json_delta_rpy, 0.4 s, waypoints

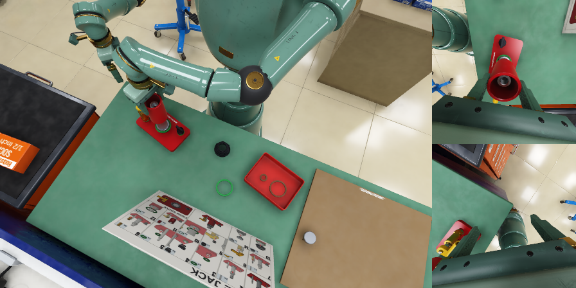R 390 -310 132, 0 0 -100, -60 -80 0, 110. L 447 -70 184, 0 0 -100, 100 -5 0, 60. Base. Camera 660 321 853, -30 -21 -93, -58 81 1

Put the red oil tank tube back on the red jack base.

{"right": {"position": {"x": -0.1, "y": 0.0, "z": -0.1}}, "left": {"position": {"x": 0.2, "y": 1.3, "z": -24.7}, "rotation": {"roll": 0.0, "pitch": 0.1, "yaw": 0.0}, "grip": 0.49}}
